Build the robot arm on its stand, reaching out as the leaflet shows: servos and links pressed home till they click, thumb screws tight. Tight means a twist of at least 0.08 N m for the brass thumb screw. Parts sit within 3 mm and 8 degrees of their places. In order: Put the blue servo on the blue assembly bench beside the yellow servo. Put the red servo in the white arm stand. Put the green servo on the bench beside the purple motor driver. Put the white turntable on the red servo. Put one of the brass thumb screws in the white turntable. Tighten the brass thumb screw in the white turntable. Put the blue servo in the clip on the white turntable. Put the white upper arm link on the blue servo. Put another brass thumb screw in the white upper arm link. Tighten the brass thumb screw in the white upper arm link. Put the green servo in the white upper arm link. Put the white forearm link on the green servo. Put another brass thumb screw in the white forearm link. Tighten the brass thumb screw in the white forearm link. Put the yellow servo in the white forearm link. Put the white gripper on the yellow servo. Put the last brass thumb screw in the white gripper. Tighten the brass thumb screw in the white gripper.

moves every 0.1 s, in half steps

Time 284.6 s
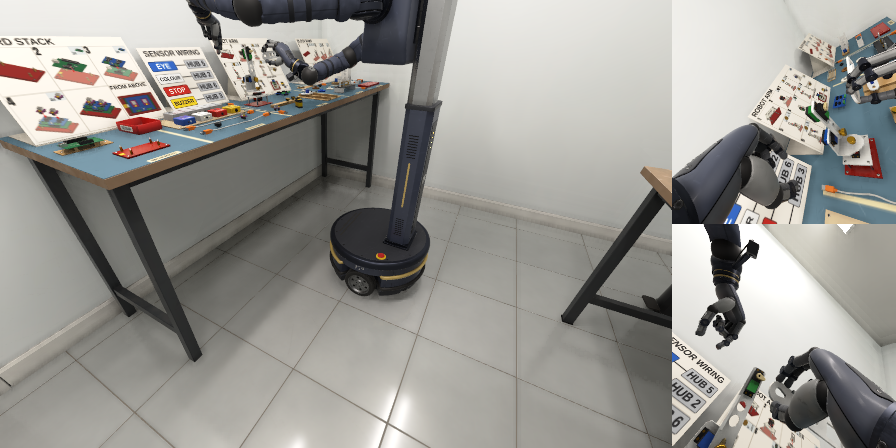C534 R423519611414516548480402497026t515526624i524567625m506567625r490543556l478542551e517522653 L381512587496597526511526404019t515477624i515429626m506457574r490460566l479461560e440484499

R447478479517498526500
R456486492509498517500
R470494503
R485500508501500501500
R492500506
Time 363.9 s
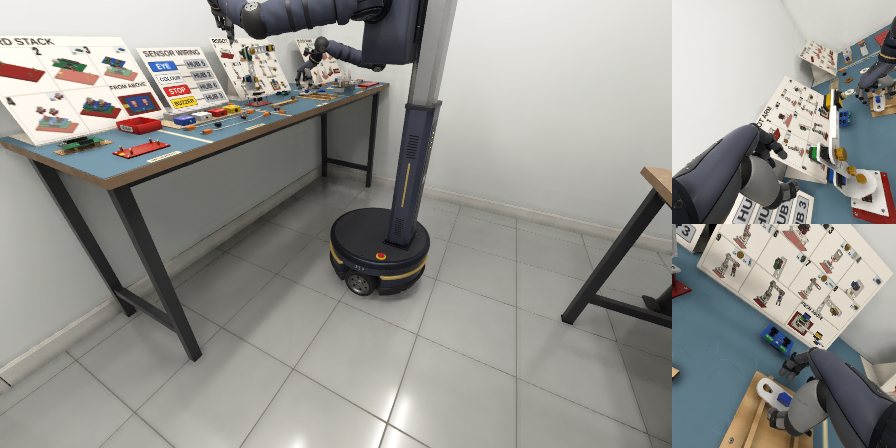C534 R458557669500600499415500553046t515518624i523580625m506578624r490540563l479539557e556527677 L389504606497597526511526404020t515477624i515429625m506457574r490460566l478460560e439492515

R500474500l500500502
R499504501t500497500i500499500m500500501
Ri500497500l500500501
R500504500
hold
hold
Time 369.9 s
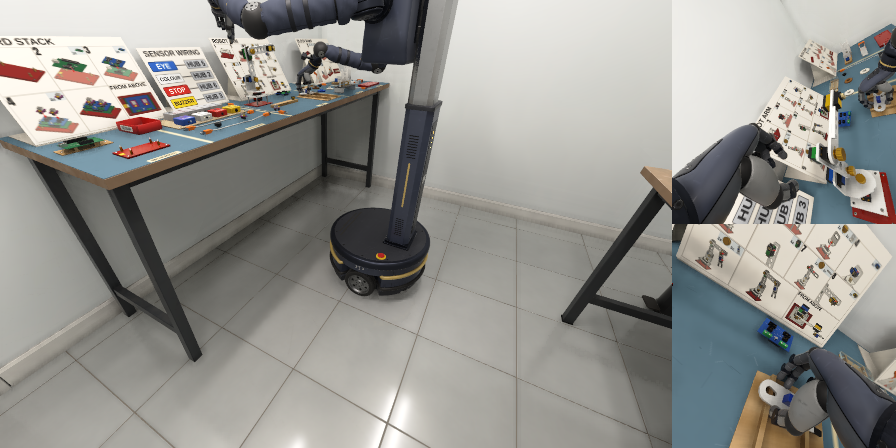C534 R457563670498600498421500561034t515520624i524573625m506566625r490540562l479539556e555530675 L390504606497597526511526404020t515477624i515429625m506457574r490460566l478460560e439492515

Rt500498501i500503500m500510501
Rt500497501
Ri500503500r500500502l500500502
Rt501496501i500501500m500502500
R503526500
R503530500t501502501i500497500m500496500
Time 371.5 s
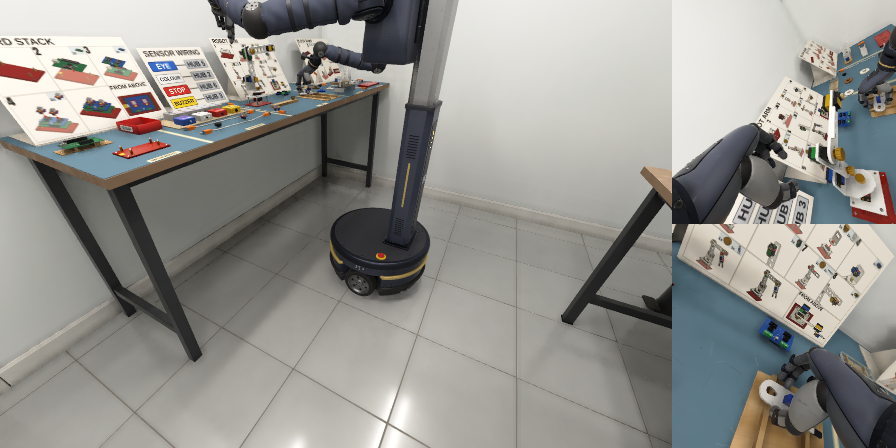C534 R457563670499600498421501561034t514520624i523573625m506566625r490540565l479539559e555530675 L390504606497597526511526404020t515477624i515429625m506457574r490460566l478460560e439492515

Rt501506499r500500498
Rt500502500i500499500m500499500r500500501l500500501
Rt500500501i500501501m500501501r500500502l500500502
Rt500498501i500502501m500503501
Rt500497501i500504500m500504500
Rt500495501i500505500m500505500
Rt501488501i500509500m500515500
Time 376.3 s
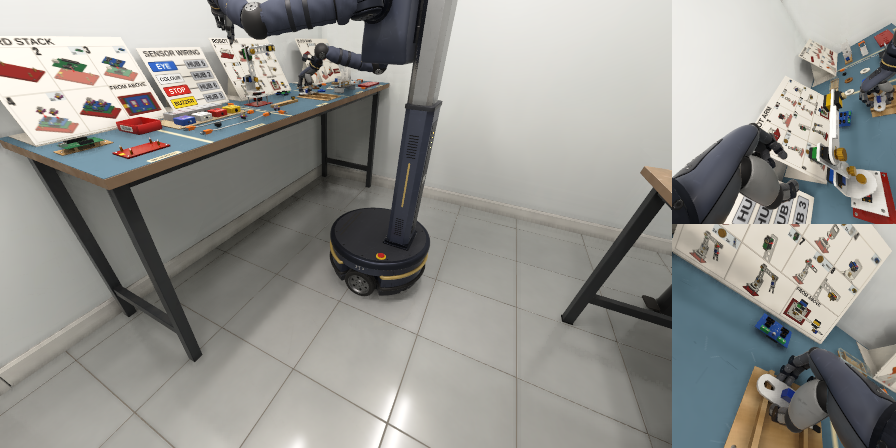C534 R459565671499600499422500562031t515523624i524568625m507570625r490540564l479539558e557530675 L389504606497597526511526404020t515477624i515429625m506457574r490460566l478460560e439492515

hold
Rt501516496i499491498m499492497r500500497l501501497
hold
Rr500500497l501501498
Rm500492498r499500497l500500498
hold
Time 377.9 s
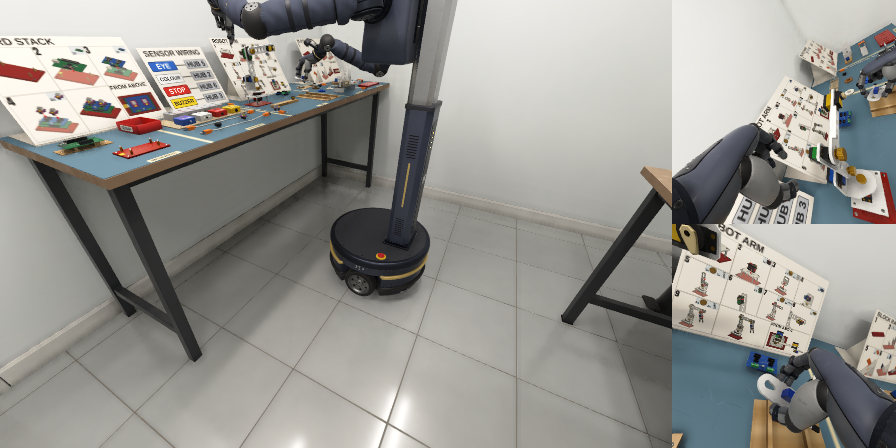C534 R455547665469595500436479574030t515524624i523568625m506570625r490542556l478542551e558534672 L389504606497597526511526404020t515477624i515429625m506457574r490460566l478460560e439492515

R485466460500524548500
R485468460500524548500e499540450
R482470460500526548500e493538445
R482470460500526548500
R484470458501524547500
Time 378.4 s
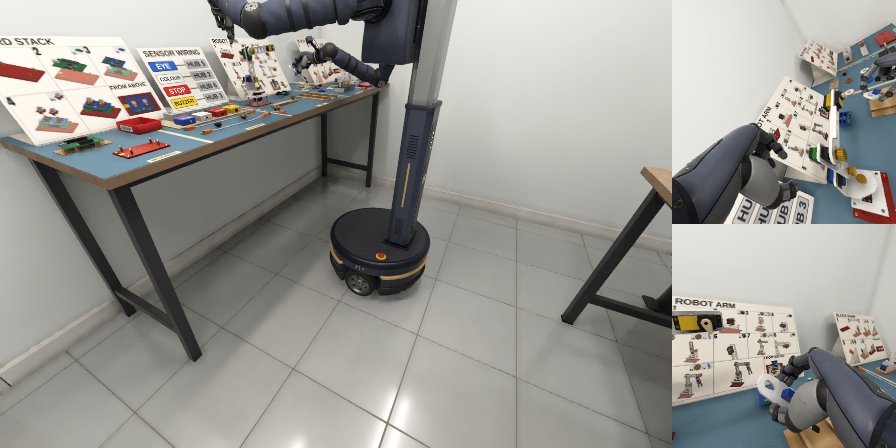C534 R449536653428568513475456586030t515524624i523568625m506569625r490542556l478542551e557545657 L389504606497597526511526404020t515477624i515429625m506457574r490460566l478460560e439492515

R482470457501524547500
R481470458500524548500e471522433
R480470460500524548500e464514438
R481470461500526548500e457510437
R481470461499524545500e453502439
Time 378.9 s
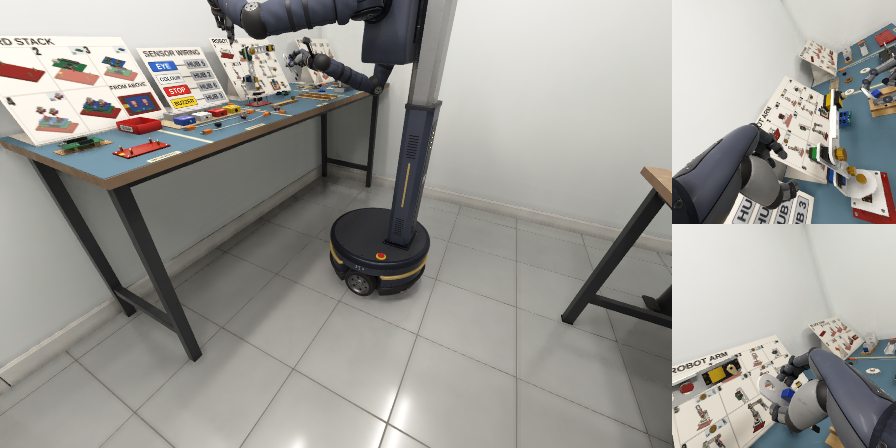C534 R443526642411531533517455588030t515524624i523568625m506569625r490542556l478542551e549551638 L389504606497597526511526404020t515477624i515429625m506457574r490460566l478460560e439492515

R481470461499522543500e450496444
R477474471501520538500
R470482486500514530500
R467490497500508518500e452476494
R473496506499504510500e462478512
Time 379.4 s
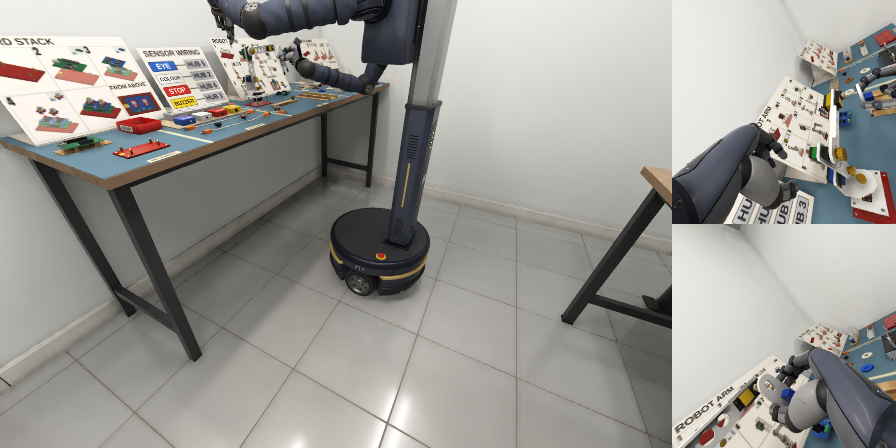C534 R436519636411504546542464583030t515524624i523568625m506569625r490542556l478542551e535548628 L389504606497597526511526404020t515477624i515429625m506457574r490460566l478460560e439492515

R483498509e478484515
R492500506e488490513
R496498502e491492513
R497498500e491492513
R499500501e493494510
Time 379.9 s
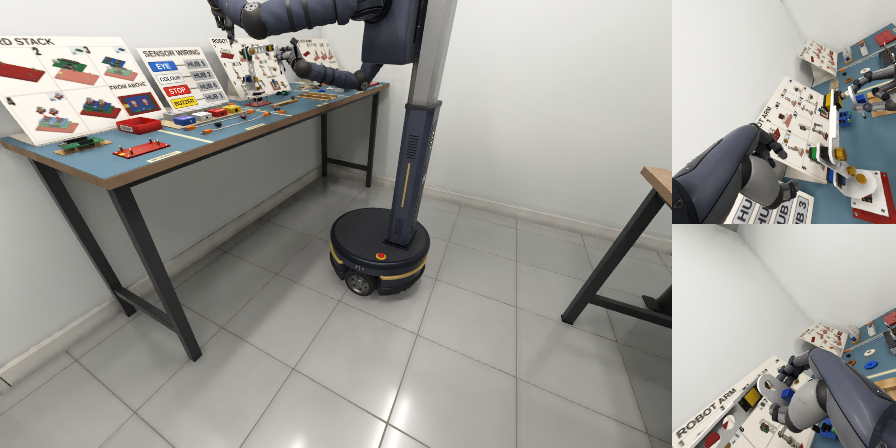C534 R433519637412501547544465583030t515524624i523568625m506569625r490542556l478542551e531544632 L389504606497597526511526404020t515477624i515429625m506457574r490460566l478460560e439492515

Re497496506
hold
hold
hold
R496498502496506496500e484490499
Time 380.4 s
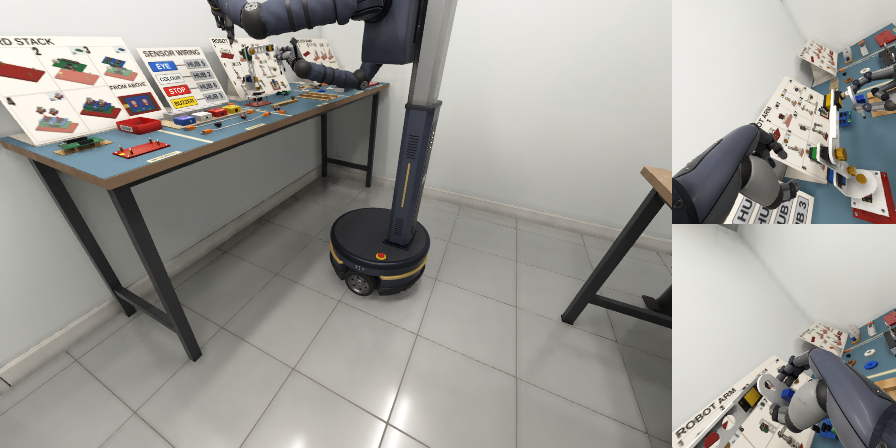C534 R432519638412502547544465583030t515524624i523568625m506569625r490542556l478542551e531544633 L389504606497597526511526404020t515477624i515429625m506457574r490460566l478460560e439492515

R490498505491510492500e472482501
R490498505e475482507
R493498502e486488509
R496498504e492492506
R496500504e496496502
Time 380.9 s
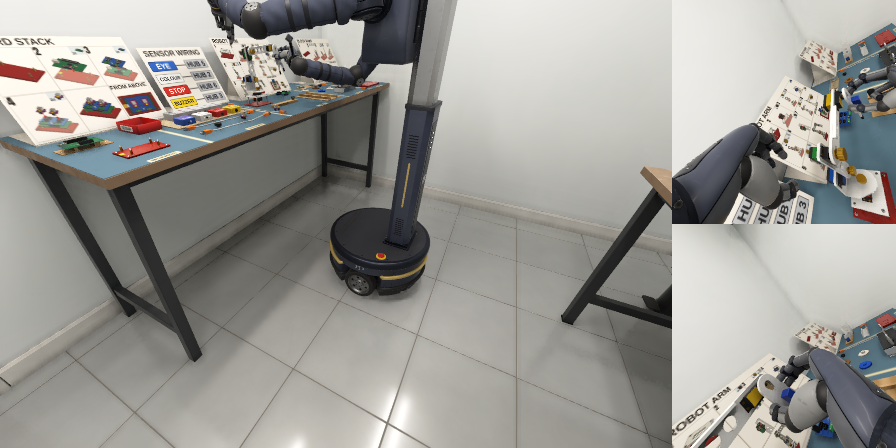C534 R430519639414506551546467582030t515524624i523568625m506569625r490542556l478542551e526540634 L389504606497597526511526404020t515477624i515429625m506457574r490460566l478460560e439492515

Re496498499
R497500500
hold
R500500500
hold
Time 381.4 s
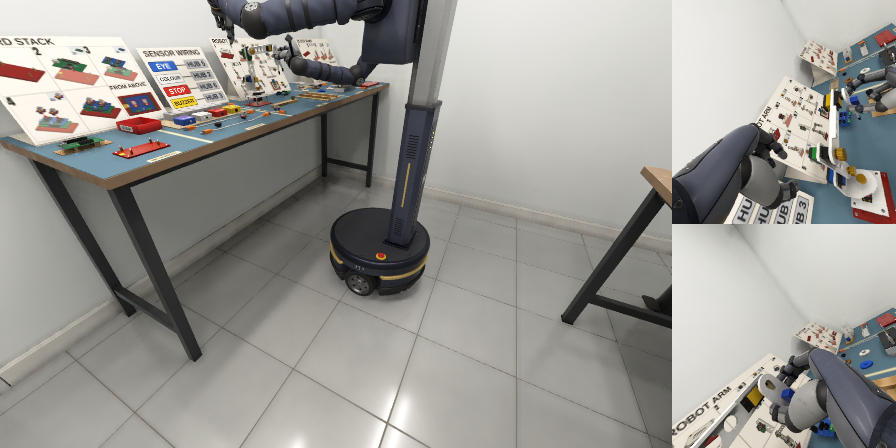C534 R430519639414506551546467582030t515524624i523568625m506570625r490542556l478542551e526540634 L389504606497597526511526404020t515477624i515429625m506457574r490460566l478460560e439492515

hold
R501498499497504494500e493496499
R501498499494506489500e486490501
R500498497
R500498500499502499500e490490508
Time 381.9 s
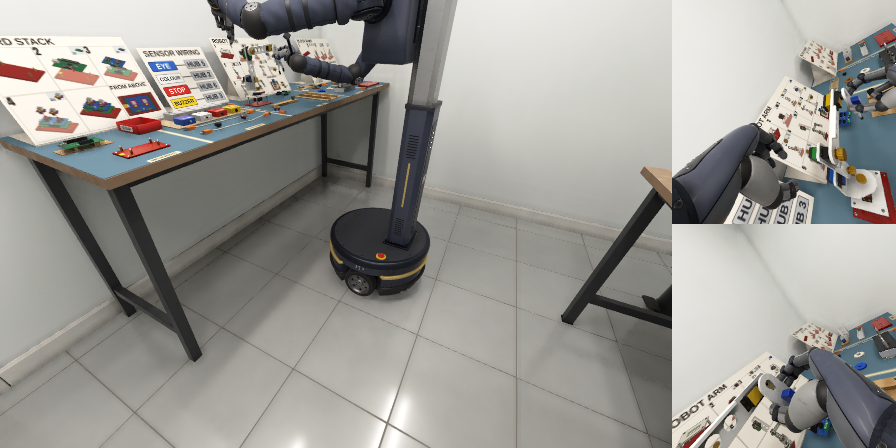C534 R430519639416512553547467582030t515524624i523568625m506570625r490542556l478542551e524539634 L389504606497597526511526404020t515477624i515429625m506457574r490460566l478460560e439492515

R500498500500502500500
hold
R499500501
hold
R499500501
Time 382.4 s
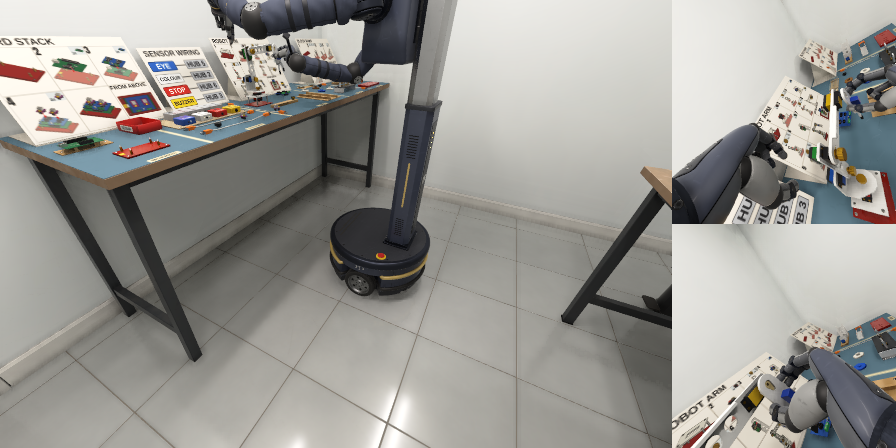C534 R430518639416512554548467582030t515524624i523568625m506570625r490542556l478542551e523538635 L389504606497597526511526404020t515477624i515429625m506457574r490460566l478460560e439492515

hold
hold
Rt502516496i499492498m499491496r500501500
R500500500
hold
hold
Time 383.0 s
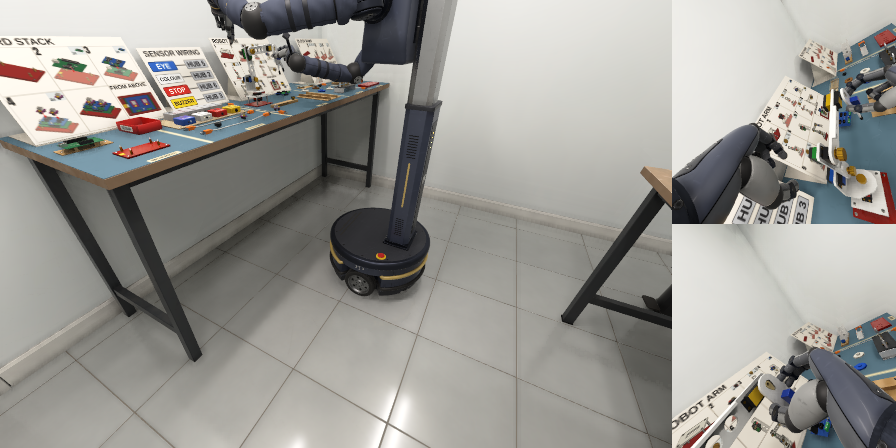C534 R430518639416512554548467582030t515523624i523568625m506569625r490543556l478542551e523538635 L389504606497597526511526404020t515477624i515429625m506457574r490460566l478460560e439492515

hold
R499500501t501512498i500494499m500494498
Rt500504500i500498500m500498500
Rt500499500i500501500m500501500
Rt500498500i500502500m500502500
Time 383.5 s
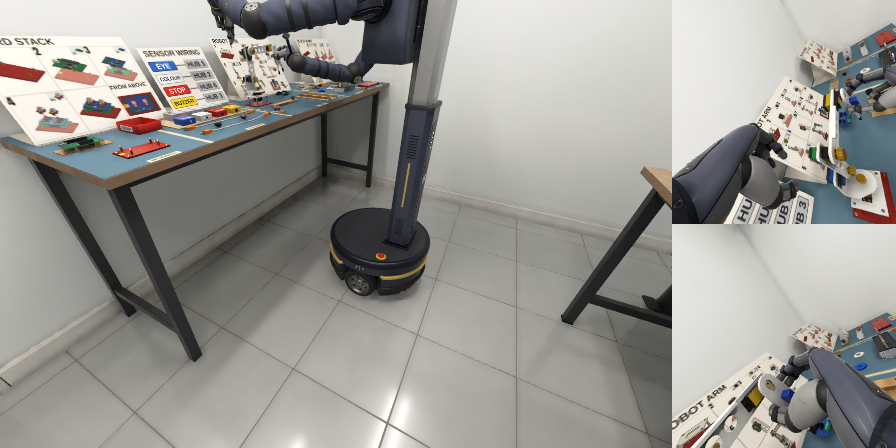C534 R430518639416512553548467582033t515522625i524569625m506570625r490543556l478542551e523537635 L389504606497597526511526404020t515477624i515429625m506457574r490460566l478460560e439492515

Rt500497500i500503500m500503500
Rt500496500i500504500m500504500
Rt500495500i500507500m500505500r500498504l500498504
Rt500497500m500504500r500499504l500499503
Rr500498507l501498506
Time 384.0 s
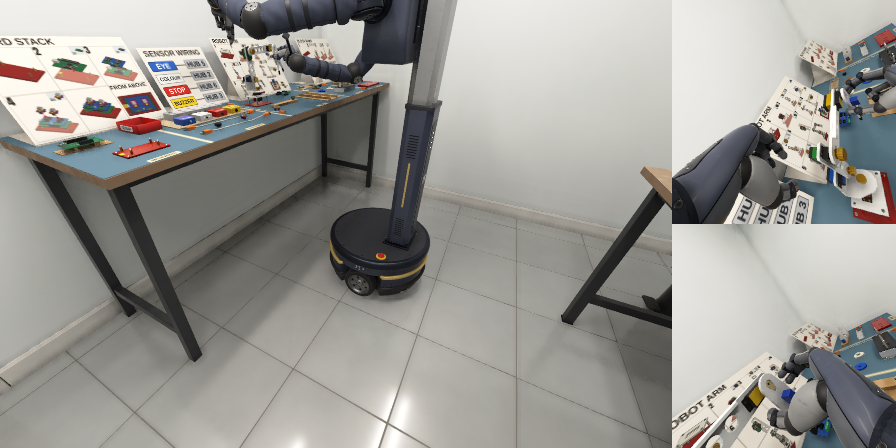C534 R429518639416512554548467582045t515517625i524577625m506576625r490541559l478540554e523537635 L389504606497597526511526404020t515477624i515429625m506457574r490460566l478460560e439492515

Rl500500503
R501500499m501501500r500500504l500500503
R511498494r500500502l500500502
R519496488503498503500r500500502
R519488485506496508500
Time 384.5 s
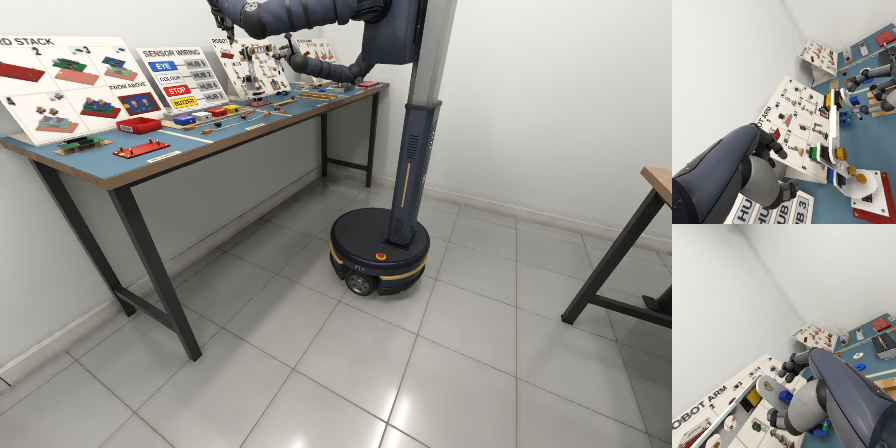C534 R432518637416510553547467582046t515516625i524577625m507577625r490541565l478540558e524538635 L389504606497597526511526404020t515477624i515429625m506457574r490460566l478460560e439492515

R512482487509496511500t500505500i500496500m500496500r500499502l501499502
R505482488509496511500t500513500i500488500m500488500
R501484493508496510500i500488500m500488500r500500501
R500490497505498507500t500512500i500487500m500488500
Rt500502499i500498499m500498499
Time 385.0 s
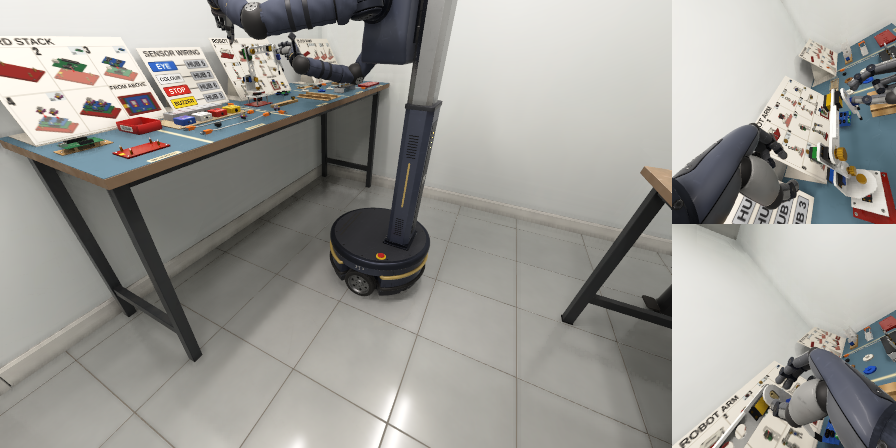C534 R433514635414500551547465581021t515529625i524565626m507565625r490540566l479539560e525538637 L389504606497597526511526404020t515477624i515429625m506457574r490460566l478460560e439492515

Rt500507498i499496499m499497499r500500498l500500498
R497500500t500504500i500496500m500496500r500500499l500500499
R496500502t500505499i500496500m500497500
R494498503t501508498i500495499m500495499r500500498l500501498
R493498505t500499500i500499500m500499500r500500501l500500501
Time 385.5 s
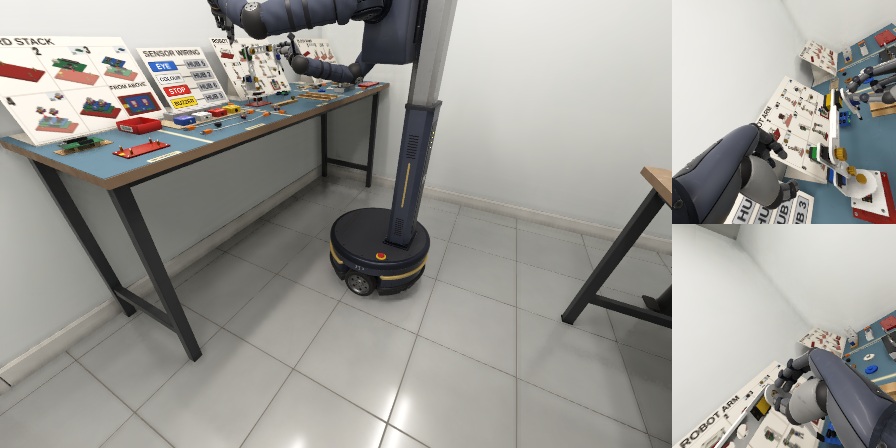C534 R432513636414499551548465581008t515536623i523559625m506560625r490540565l479539559e524538637 L389504606497597526511526404020t515477624i515429625m506457574r490460566l478460560e439492515

R493500505t500504499i500498499m500497499r500500499l500501500
Rt499496502i500501501m500500501r500500502l500500502
R499500501t500501500i500499500m500499500r499500500
Rt500496501i500502501m500502501r500500501
Rt500499500i500501500m500501500
Rt500498501
hold
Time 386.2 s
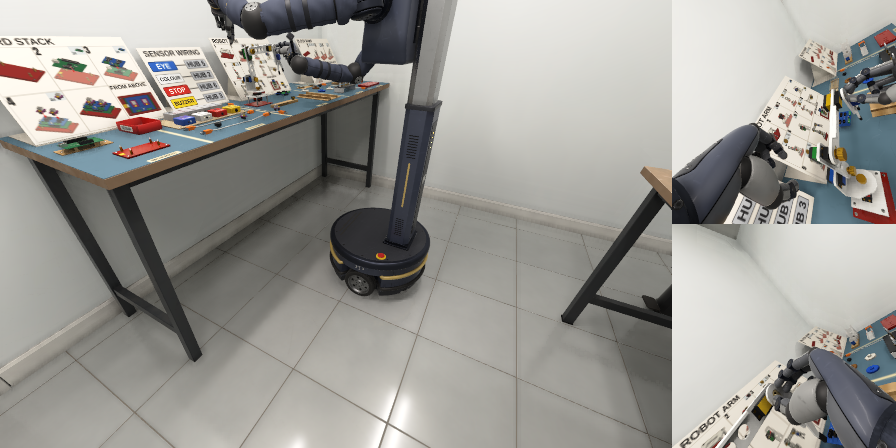C534 R431513636414499551548465581009t515535624i523559625m506559625r490540566l478539560e524538637 L389504606497597526511526404020t515477624i515429625m506457574r490460566l478460560e439492515

hold
R499500501
R497500500501500499500
R497500500504500498500
R497500500506500497500
Rt499499500
R500498500
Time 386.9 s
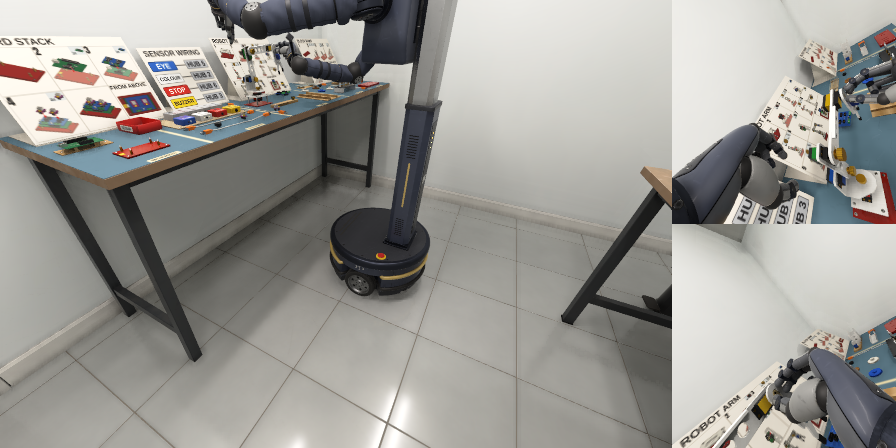C534 R431513636414499551547462580009t515536624i523559625m506559625r490540566l478539560e523537637 L389504606497597526511526404020t515477624i515429625m506457574r490460566l478460560e439492515

Rt499498500
R499500501
hold
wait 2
R497500500501500499500
R499500501504500498500t500498501
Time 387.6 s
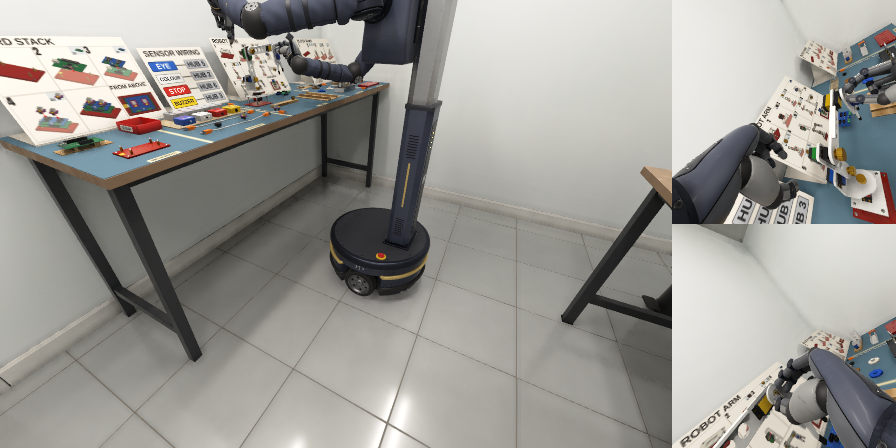C534 R431513636414500550547462580009t515535624i523559625m506559625r490540566l479539560e523537637 L389504606497597526511526404020t515477624i515429625m506457574r490460566l478460560e439492515

R499500501506500497500
hold
hold
hold
R499502501503500500500
hold
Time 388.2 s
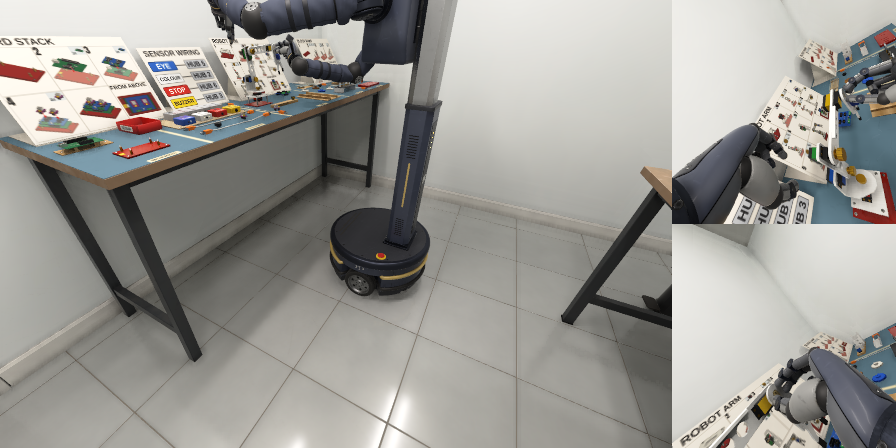C534 R431513636414499550546458578009t515535624i523559625m506559625r490540566l478539560e524537638 L389504606497597526511526404020t515477624i515429625m506457574r490460566l478460560e439492515

R499502501501500499500
hold
R499500501
Rt499497500
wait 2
R499500501508500497500
R499502501514500494500t499498501e499494516
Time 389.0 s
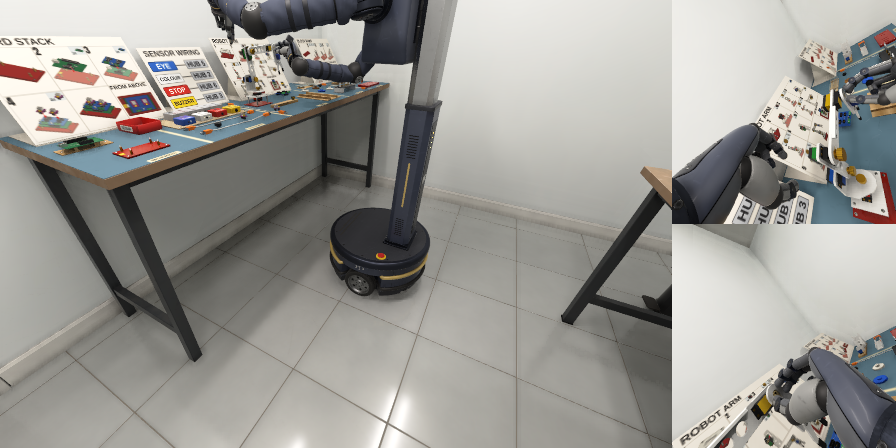C534 R431513636414499550546457578010t515534624i523559625m506559625r490540566l479539560e524537639 L389504606497597526511526404020t515477624i515429625m506457574r490460566l478460560e439492515

hold
hold
R499500501501500499500
Rt499500500
hold
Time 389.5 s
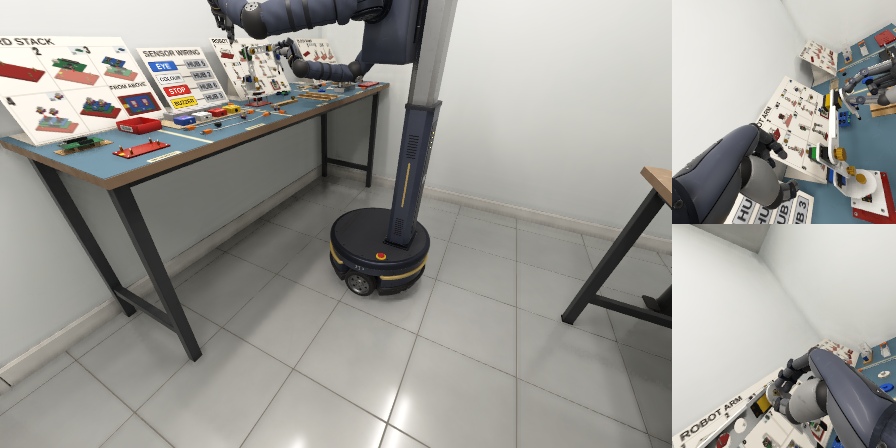C534 R431513636413499550544451575011t515533625i523559625m506559625r490540566l479539560e524537641 L389504606497597526511526404020t515477624i515429625m506457574r490460566l478460560e439492515

hold
R497500503
R494500503501500499500
Rt498501500
hold
hold
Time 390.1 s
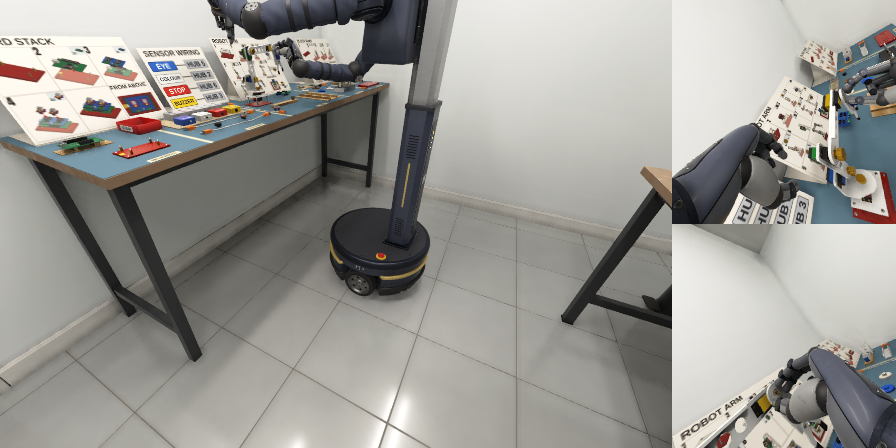C534 R430513636413499550544450575010t515534625i523559625m506559625r490540566l479539560e524536641 L389504606497597526511526404020t515477624i515429625m506457574r490460566l478460560e439492515

R496500504503502500500
R496500504504502498500
R496500504t499501499
R496500504501500499500
Rt500501499
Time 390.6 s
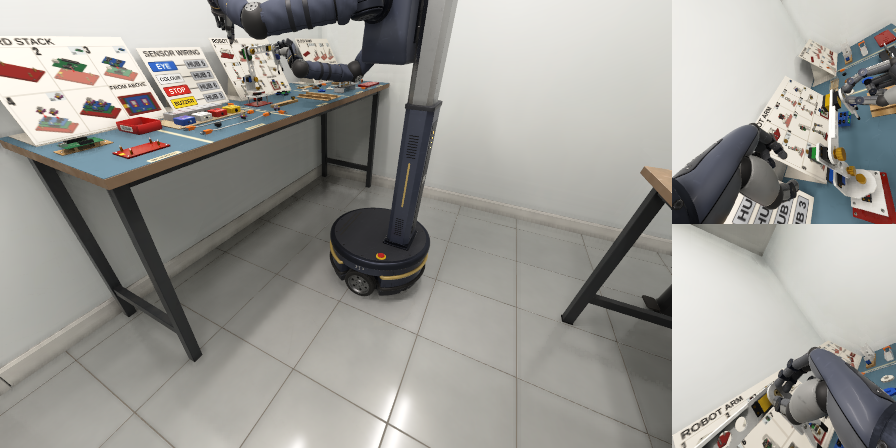C534 R430513636413499550543448574010t514534624i523559625m506559625r490540566l479539560e524536641 L389504606497597526511526404020t515477624i515429625m506457574r490460566l478460560e439492515

Rt500501500
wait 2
R495500506
R492502506
R492500506
R492500509t501500500
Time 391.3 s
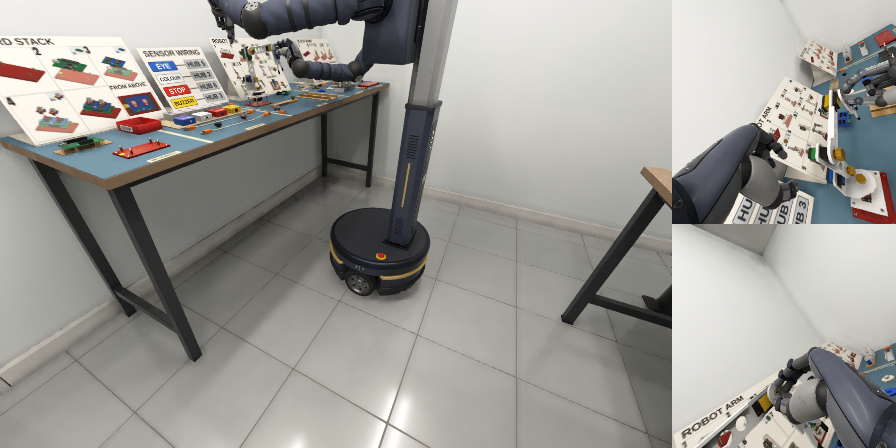C534 R430513636413499550543448574009t514535624i523559625m506559625r490540566l479539560e524536641 L389504606497597526511526404020t515477624i515429625m506457574r490460566l478460560e439492515

Rt501500500
hold
hold
R520500496501498496500 L524504489499496499500t500498500i500502500
R542496489502494489500t502500500 L554506476494494497500t501491498i501509498m500500499r500500498l501500499
R540488501506482473500t501500500e541504556 L578508465491494498500t500497500i500503500m500500501r500501500l501500500
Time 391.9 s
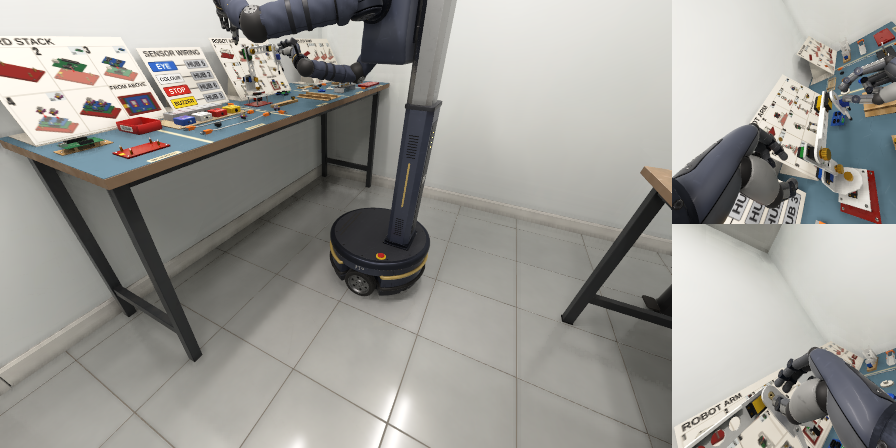C534 R434513635412503548539446575009t515535624i523559625m506559625r490540566l479539560e527538644 L395505603497597524514524404016t515475624i515431625m506457574r490460566l478460560e440494509

R523478516508472459500e544488580 L594510461491492498500t501490498i501510498m500500498r500500498l501500498
R507476528509468451500t499500500e538474586 L602520468489490498500t500500501i499500500m500500501r500500501l500501500
R495478536509466449500t499495500i500505500m500505500e534460585 L601534484487490496500t499504501i499497501
R491478537510464447500t499488500i500511500m500512500e530450583 L594548504488492495500t499506501
R492478536512464448500i500511500e524440578 L586558524490492496500l500500501
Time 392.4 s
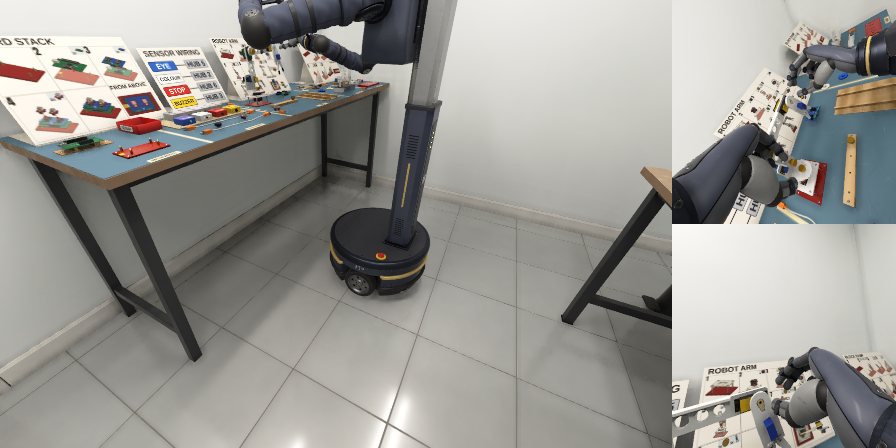C534 R435508643413546520481433572023t515528624i523566625m506567625r490540566l479539560e537529666 L424514598498599513524513404015t515474624i515432626m506457574r490460566l479461559e444498495

R491478537510464450500t500492500e521430575 L574568543490492496500
R489480539512464451500e519420571 L562574556491492498500
R488484540513460453500e520412567 L550576567491494498500
R488486543515458454500 L543576571491494498500
R488488546516456458500 L543576574493494499500
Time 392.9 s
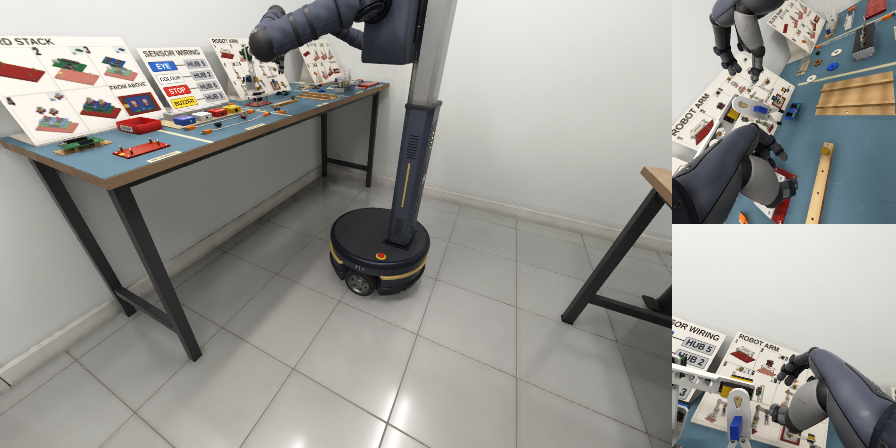C534 R433505653438579500430445546033t515523624i523571625m506571625r490540566l479539560e543508685 L439535615499600504530504405016t515475624i515432626m506457574r490460566l479461560e444507510

R487492547515452462500 L543574571494496500500
R485498549517448467500 L537572563496496499500
R484500550517448472500 L530568554496496499500e517526553
R484502550514448478500 L519558533
R486504552515448481500 L508542515500498500500
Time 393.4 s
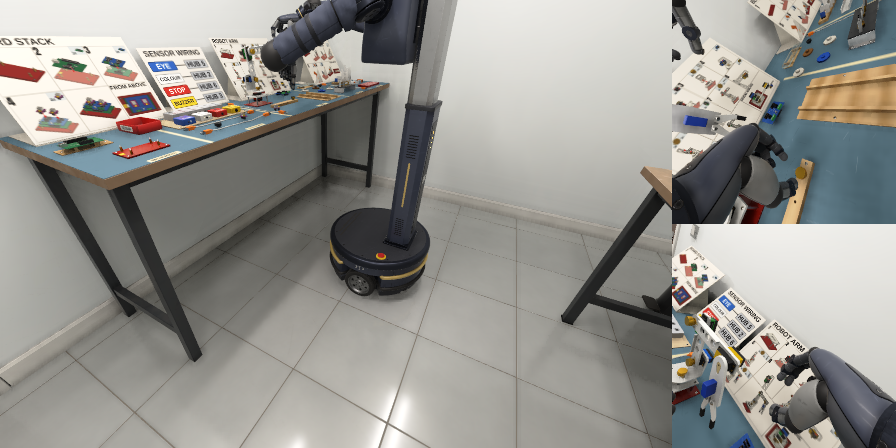C534 R430505666465593491407464497033t515523624i523571625m506571625r490540566l479539560e546489692 L447553629500600500533500406016t515475624i515432626m506457574r490460566l479461560e448515526

R484506550515448487500 L503526506
R485508546512450489500 L501512501
R489508536510458492500
R491506525507468495500
R496504513506480497500
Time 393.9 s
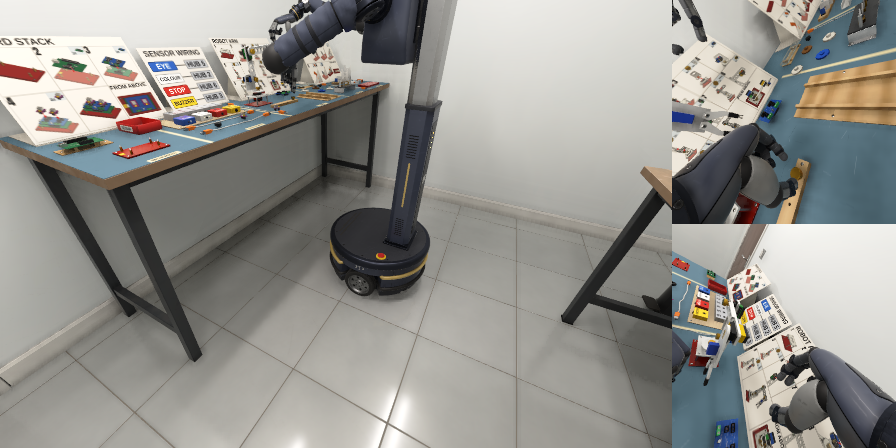C534 R428507676477596488413474458033t515523624i523571625m506571625r490540566l479539560e536486688 L448556629500600500534500406016t515475624i515432626m506457574r490460566l479461560e450517526

hold
R501500501
hold
R499500499 L499500499
R500500500 L500500500
